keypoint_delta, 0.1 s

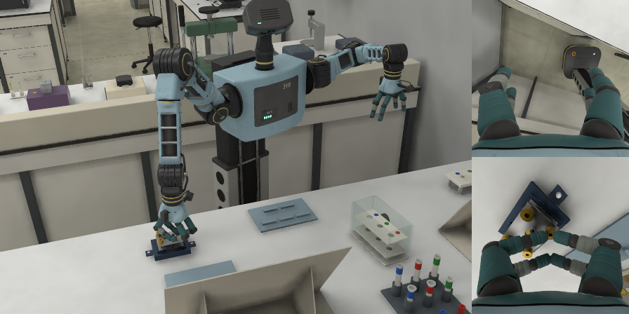R -216 935 1205, -3 100 -6, 86 0 -50, 5, tips 19 -10 109, 19 11 110, -19 6 108, -19 -6 107. L 535 777 1732, 0 100 0, -81 0 -59, 112, tips 19 66 131, 19 -66 131, -19 -66 131, -19 66 131. Base. Camera 988, -2 48 88, 100 4 0

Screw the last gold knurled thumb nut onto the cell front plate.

R500500502492500507501500494t500495500i500504499m500504500r500496500 L500500500 B500500500
